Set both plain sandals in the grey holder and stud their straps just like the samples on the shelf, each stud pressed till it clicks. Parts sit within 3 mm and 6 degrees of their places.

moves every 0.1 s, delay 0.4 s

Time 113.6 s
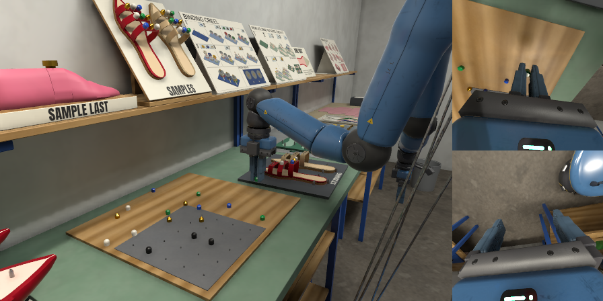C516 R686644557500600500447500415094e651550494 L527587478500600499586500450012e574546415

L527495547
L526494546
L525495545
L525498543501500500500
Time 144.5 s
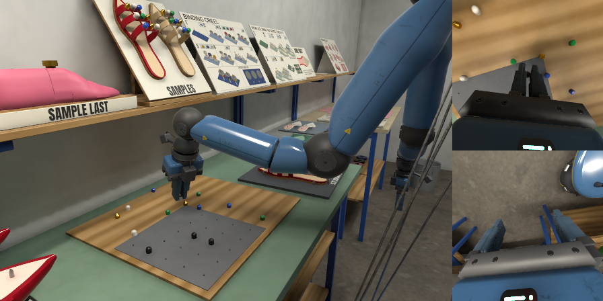C516 R686652557500600500447500415094e651558494 L470591454484594530588500547012e554550409

L537497538500516500500
L538496537500516500500
L538495537501515499500
L538495537501515499500
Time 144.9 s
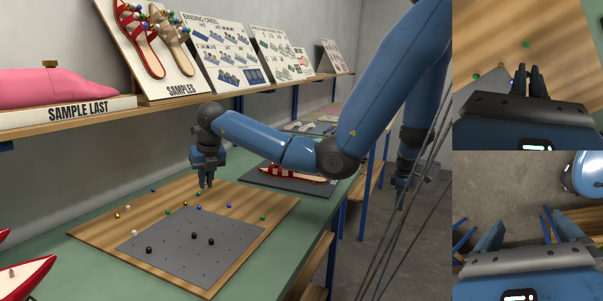C516 R686652557500600500447500415094e651558494 L487590471491594533597500525012e560551413

L539495537500516500500
L539496537500516500500
L538496538501515499500
L537496537501515499500
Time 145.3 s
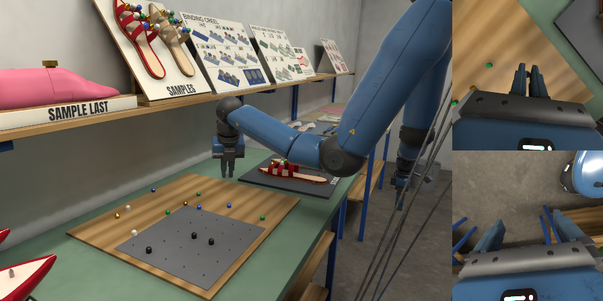C516 R686652557500600500447500415094e651558494 L506588490501594534600500499012e563551418

L537496535500516500500
L537495534500516500500
L537495533500515500500
L534496531501513500500
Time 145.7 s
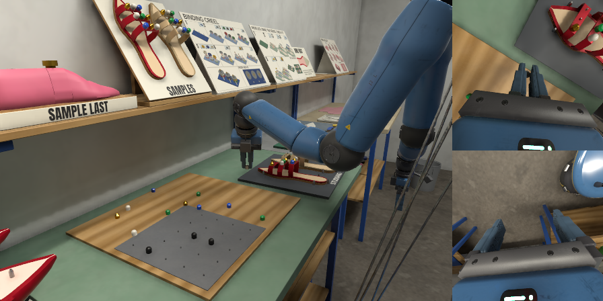C516 R686652557500600500447500415094e651558494 L523586506509594533597499475012e566550426

L530498528501510500500
L520505519500506499500
L510511509
L503509503
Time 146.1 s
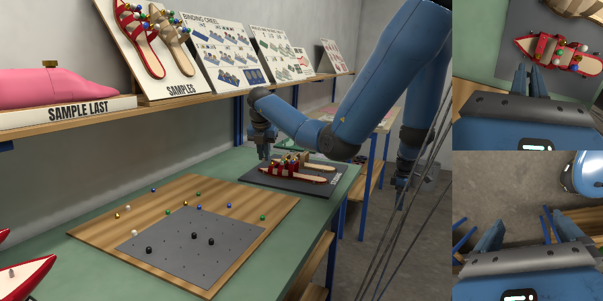C516 R686652557500600500447500415094e651558494 L539585521515594530589500454012e567546435

hold
hold
hold
L499503500
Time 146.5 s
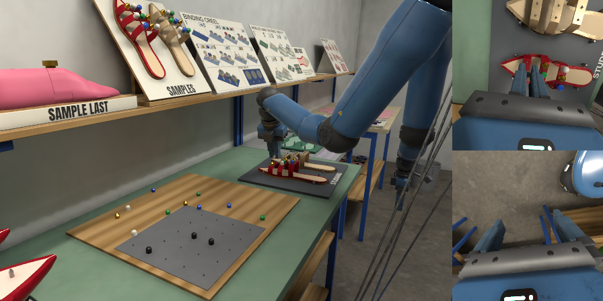C516 R686652557500600500447500415094e651558494 L545588526518594529586499449012e569545438

L498507501
L499509501
L500508500
L500506500
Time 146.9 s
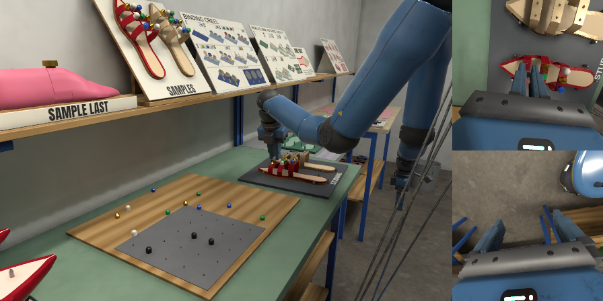C516 R686652557500600500447500415094e651558494 L544588526518594529586499449012e568545438

L500505500
hold
hold
L500502500
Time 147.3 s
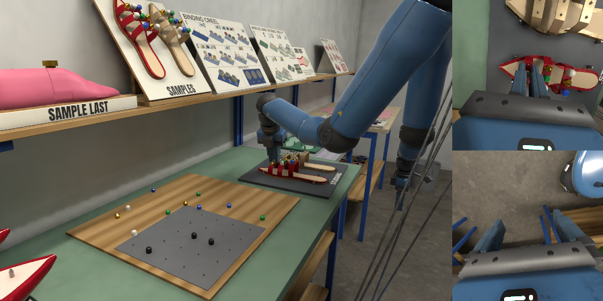C516 R685652557500600500447500415094e651558494 L544592527518594529586499449012e568545438

L500501500
L500500500
hold
hold
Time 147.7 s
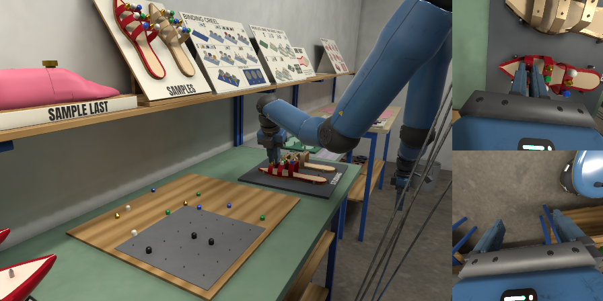C516 R686652557500600500447500415094e651558494 L544592527518594529586499449012e568545438

L500500500500500500515
L500500500500500500513
hold
hold
hold
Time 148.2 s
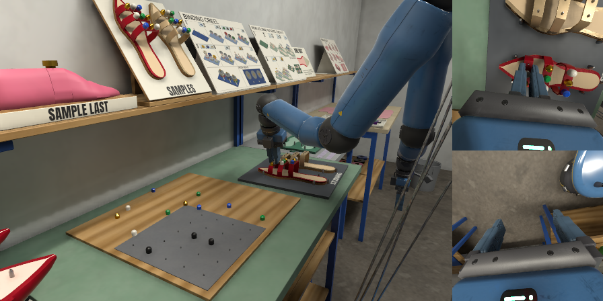C516 R686652557500600500447500415094e651558494 L544592527518594529586499449012e568545438

hold
L500494499
L498484496
L490482488
L479489476499500501500
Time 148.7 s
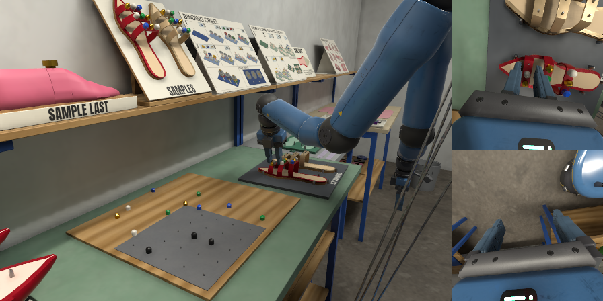C516 R686652557500600500447500415094e651558494 L544592527518594529586499449027e568545438

L470497466497500502500
L465502462496500502500
L463505461495500503500
L463506460494500503500
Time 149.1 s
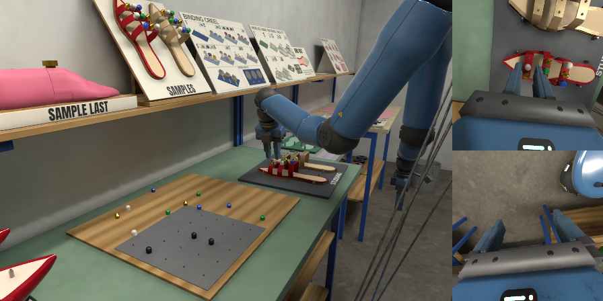C516 R686652557500600500447500415094e651558494 L538586519517595528586500450025e567546436

L463505460494500503500
L464505460494500503500
L464506459494500504500
L464507460494500504500
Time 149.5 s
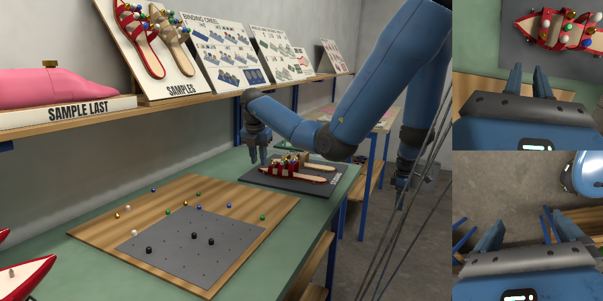C516 R685652557500600500447500415094e651558494 L522588502513597521586499450025e563548429

L465508460494500503500
L465508460494500503500
L465507460494500504500
L464506460495500504500
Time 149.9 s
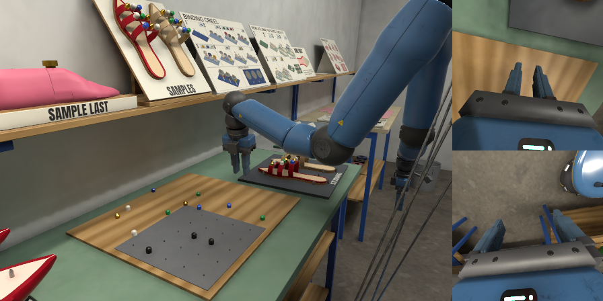C516 R686652557500600500447500415094e651558495 L508590486508599514586500450025e559548424

L466506462495500503500
L468505465495500503500
L474506472496500503500
L483508482497500502500
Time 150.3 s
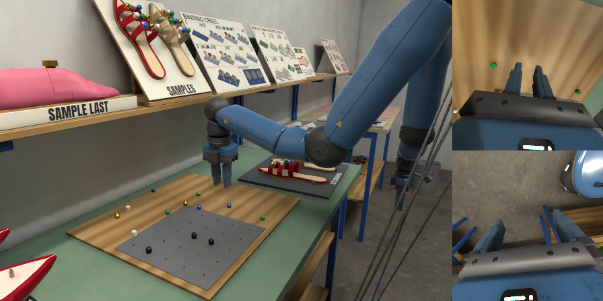C516 R686652557500600500447500415094e651558494 L490594467503600505586500450025e554547420

L492507491
L497503497
hold
hold
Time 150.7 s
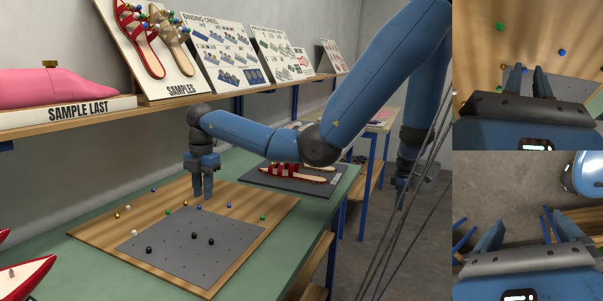C516 R685652557500600500447500415094e651558494 L480597456501600500586499450025e550546417

L500505501
L500510501
L500512500
L500511500
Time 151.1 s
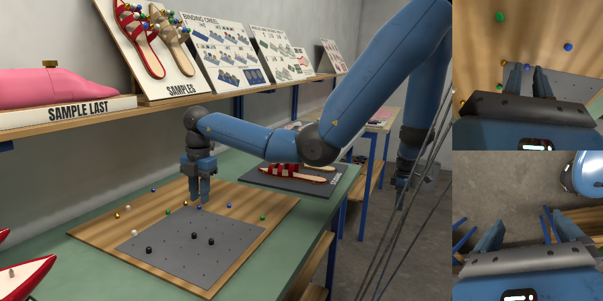C516 R686652557500600500447500415094e651558494 L480598456500600500586500450025e549546417

hold
L500501500
hold
hold
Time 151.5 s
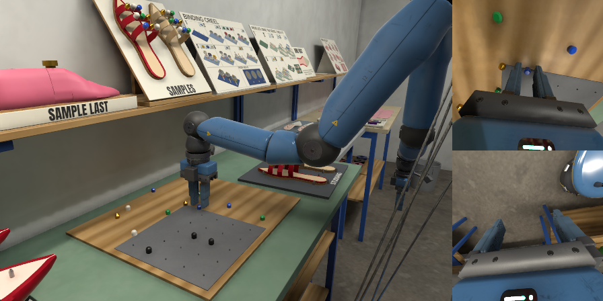C516 R685652557500600500447500415094e651558494 L480603456500600499586499450025e549546417

L500500499500500500475
hold
L500500500
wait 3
L502495501
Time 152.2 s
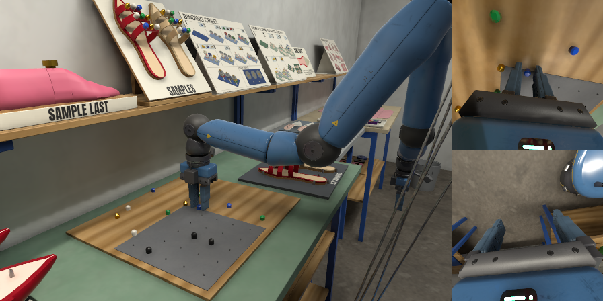C516 R686652557500600500447500415094e651558494 L480603456500600500586500450019e550546417

L504486504
L511483512
L522486522
L530489531
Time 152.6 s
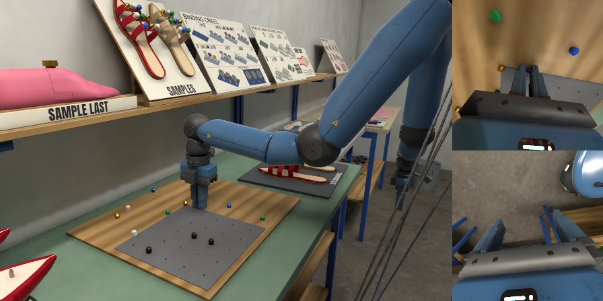C516 R685652557500600500447500415094e651558494 L480601456500600500586500450012e550546417

L533491536
L533492537
L532493537
L532494538
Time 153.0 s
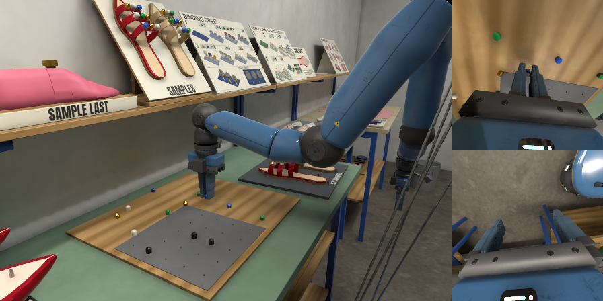C516 R685652557500600500447500415094e651558494 L489596465500600499586500450012e554547420

L533493539
L534493538
L533493538
L533494538
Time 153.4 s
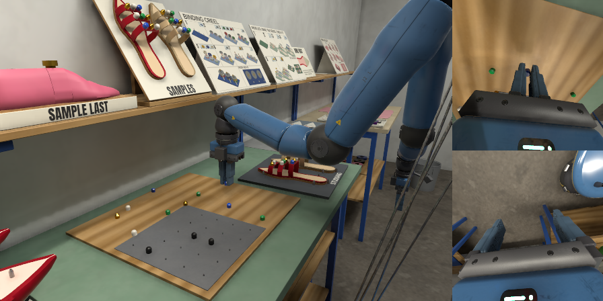C516 R686652557500600500447500415094e651558494 L503593481500600499586500450012e559547426

L534494538
L535494537
L533492537
L532493537
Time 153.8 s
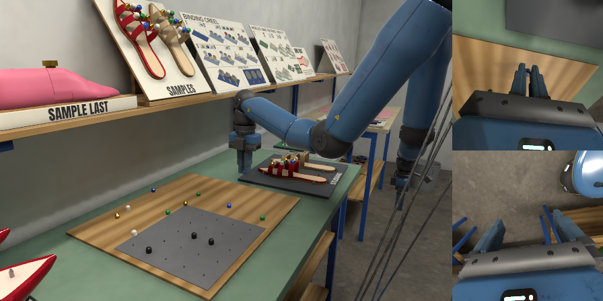C516 R686652557500600500447500415094e651558494 L518590498500600499586500450012e562545434

L533494537
L532496535
L529497533
L522502525
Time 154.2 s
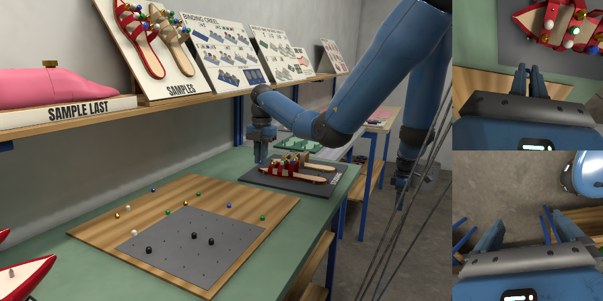C516 R686652557500600500447500415094e651558494 L533587515500600499586500450012e566540444

L513509514
L505511505
hold
hold
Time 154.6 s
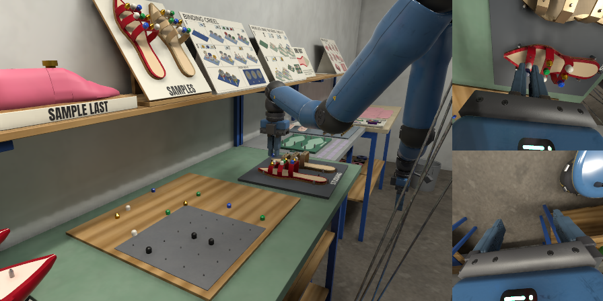C516 R686652557500600500447500415094e651558494 L545586529500600499586500450012e570534454

hold
hold
L500503501
L500506501
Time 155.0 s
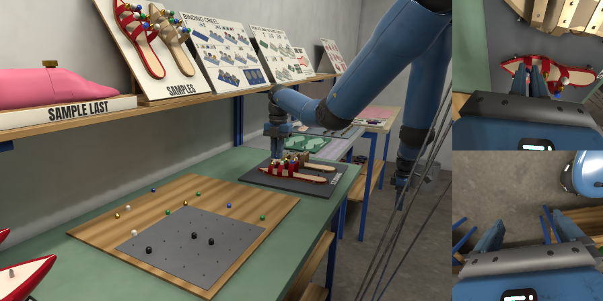C516 R685652557500600500447500415094e651558494 L546589530500600500586500450012e571534454

L500507501
L500506500
L500505500
L500507500
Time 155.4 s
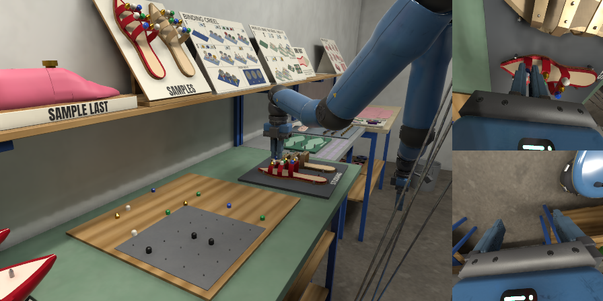C516 R686652557500600500447500415094e651558494 L546591530500600500586500450012e570534454

hold
hold
L500505500
L500503500
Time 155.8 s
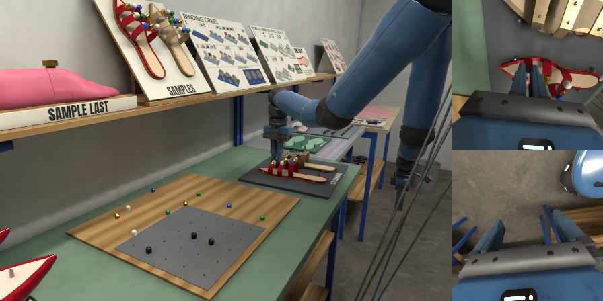C516 R686652557500600500447500415094e651558494 L546592530500600500586500450012e570533455

hold
hold
hold
L499504499
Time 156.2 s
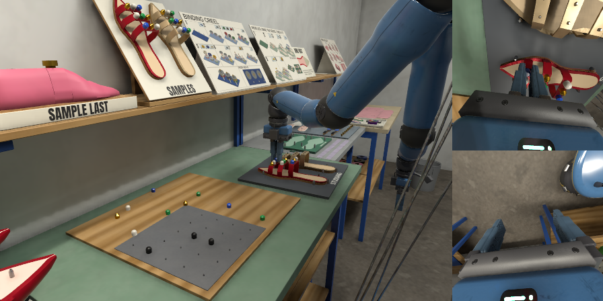C516 R686652557500600500447500415094e651558495 L546592531500600499586500450012e570533455

L500504500
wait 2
L500503499
L501503499
L501504498
L500504497
hold
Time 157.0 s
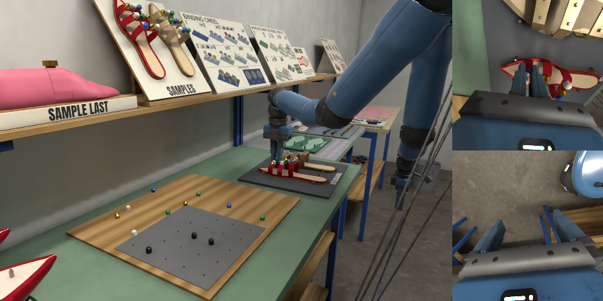C516 R686652557500600500447500415094e651558494 L546592531500600500586500450012e570533455

L499503497
L498504498
hold
hold
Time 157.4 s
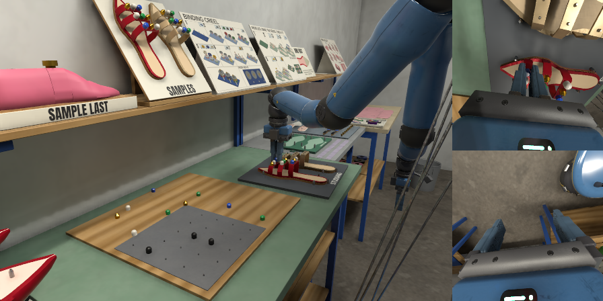C516 R686652557500600500447500415094e651558495 L546592531500600500586500450012e570534454

L498503499
L498503500
L499504501
hold
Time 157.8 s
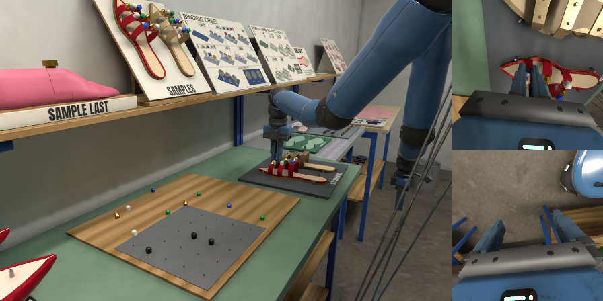C516 R686652557500600500447500415094e651558494 L546592531500600500586500450012e570533455

L501503501
hold
L503504501
L503503500
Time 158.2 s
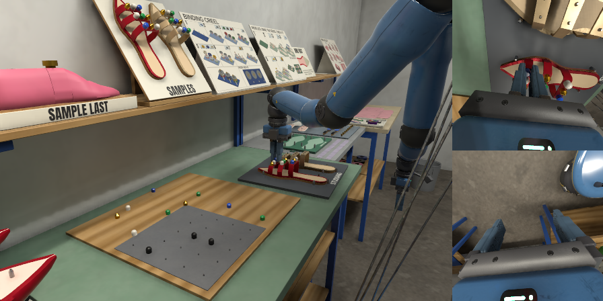C516 R686652557500600500447500415094e651558494 L546592531500600499586499450012e570533455

L503503499
L503504497
hold
L503504496
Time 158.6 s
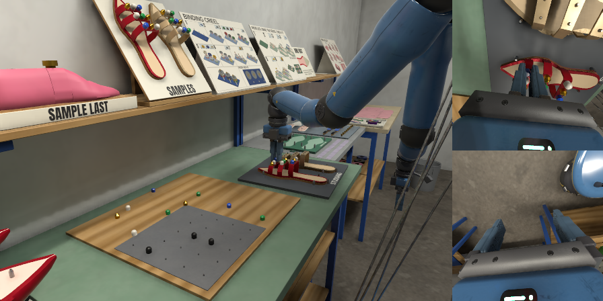C516 R685652557500600500447500415094e651558494 L546592531500600499586500450012e570533455

L501503495
L500504495
L499504496
L497503497
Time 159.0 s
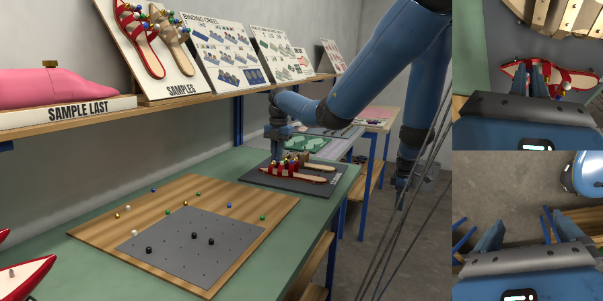C516 R686652557500600500447500415094e651558495 L547592531500600500586500450012e571534454

L496503497
L496504498
L497503500
L500501501
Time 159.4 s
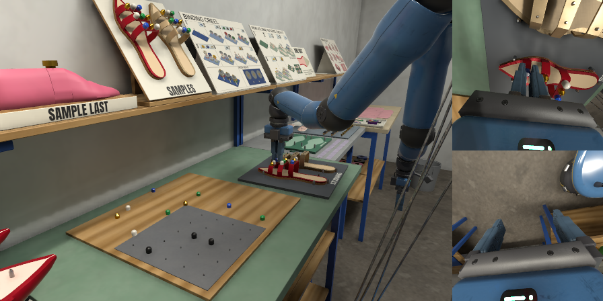C516 R686652557500600500447500415094e652558495 L547592530500600500586500449012e571534454

L500501500
L500501500501500500500
L500502500
L500503500
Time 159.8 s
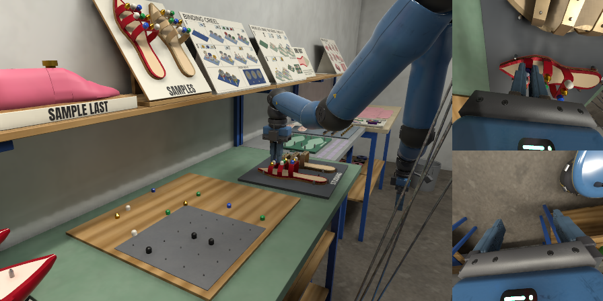C516 R686652557500600500447500415094e651558494 L546593530501600499586499450012e570534454

hold
L500504500501500500500
hold
hold
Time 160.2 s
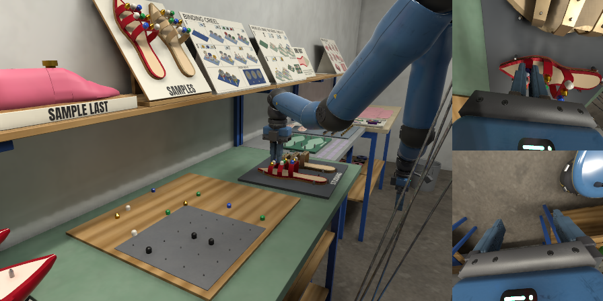C516 R686652557500600500447500415094e651558494 L546593530500600500586500450012e570534454

L500503500
hold
L500500501
hold
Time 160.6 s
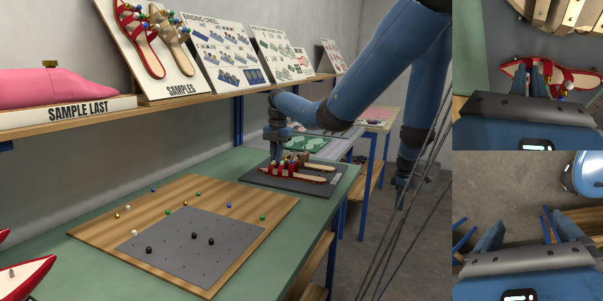C516 R686652557500600500447500415094e651558494 L546593530500600501586501450012e570535453

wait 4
L500500500500500500515
L500500500500500500513
hold
hold
L499496499
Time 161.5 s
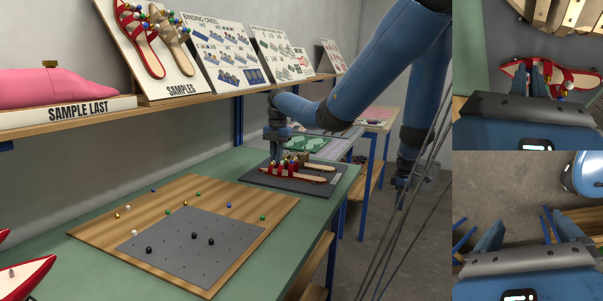C516 R686652557500600500447500415094e651558494 L546593530500600501586501450012e570535453

L497487496
L491482490500499500500
L480486480500497500500
L470493470501495499500
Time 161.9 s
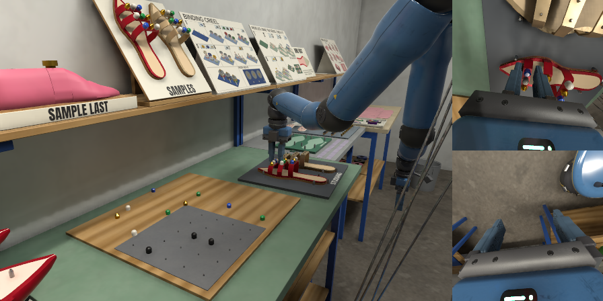C516 R686652557500600500447500415094e651558494 L546592530500600501586500450025e570535453

L466499464502491498500
L464502463503488499500
L464503463503487499500
L464504464503487499500
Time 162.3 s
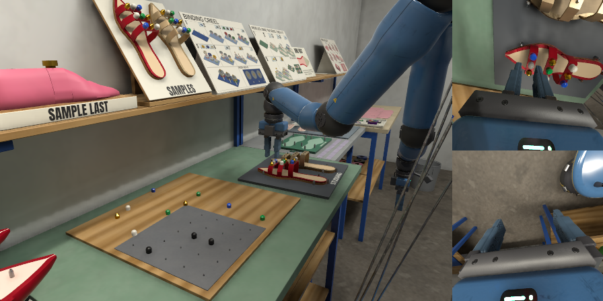C516 R686652557500600500447500415094e651558494 L538587522501600502589501453025e568539447

L464503464503487499500
L464503464503487499500
L464504463503487500500
L464505462503487500500
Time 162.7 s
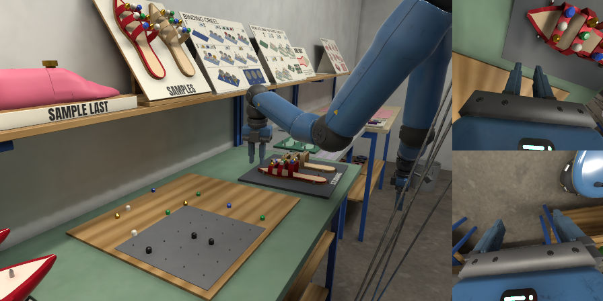C516 R685652557500600500447500415094e651558494 L522588505502600507596500471025e563545435

L464504463503487500500
L464503464504487500500
L464504464504487500500
L464505463503488501500
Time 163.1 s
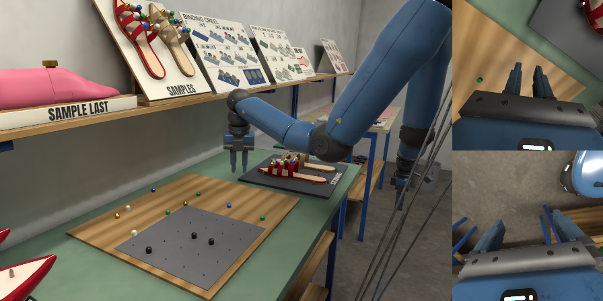C516 R686652557500600500447500415094e651558495 L504590487501599514600500493025e560548426

L465504462503488501500
L465503462503487501500
L465504462503487501500
L464504462503487501500
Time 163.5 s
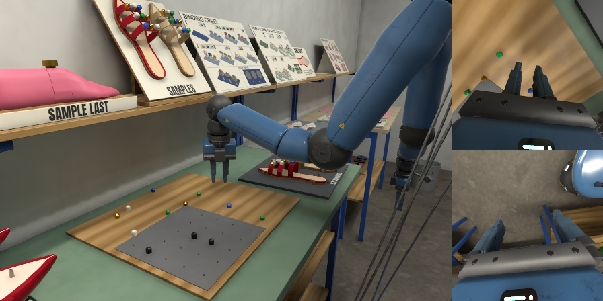C516 R686652557500600500447500415094e651558495 L490591473498598519599500510025e556549418

L463502463503487502500
L462502464503487502500
L463503464503487502500
L463503463503487502500
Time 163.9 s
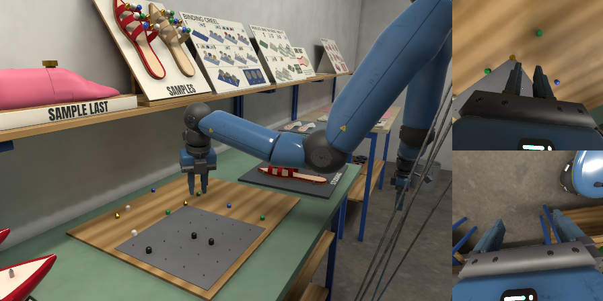C516 R686652557500600500447500415094e651558494 L474593456493597523596500529025e551548412

L463503463503487502500
L463503464502488502500
L466502468502489502500
L473502473502490502500
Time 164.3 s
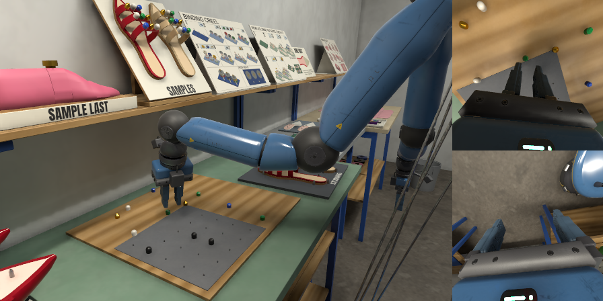C516 R686652557500600500447500415094e651558494 L455595438485595526587500550025e543545406

L482505481501494502500
L490506489500497501500
L496503496
hold
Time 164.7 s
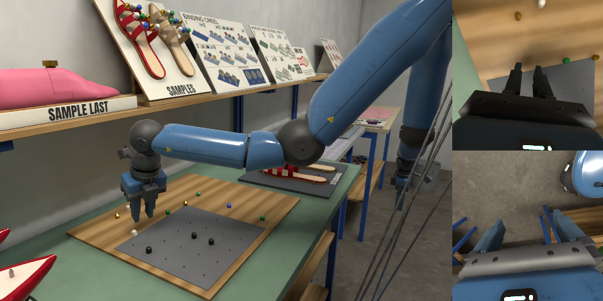C516 R685652557500600500447500415094e651558494 L443596426480594526578500562025e534539401

hold
L501502500495500496500
L501505499490500492500
L501507499488500491500
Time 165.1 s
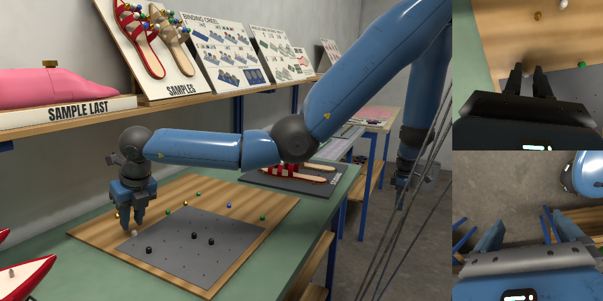C516 R686652557500600500447500415094e651558494 L440597423478594526577500564025e532538400

L502509499489500491500
L502509499492500493500
L501507500495500496500
L501504499
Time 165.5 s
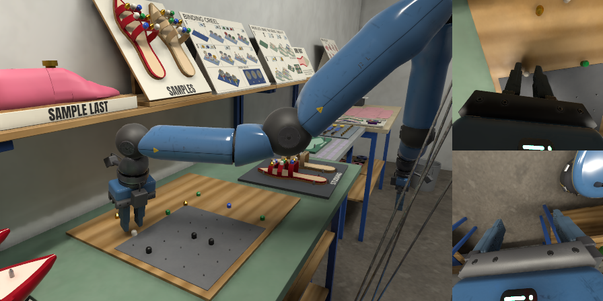C516 R686652557500600500447500415094e651558494 L441600423487598514577501564025e527533404

hold
hold
hold
L500500500500500500475
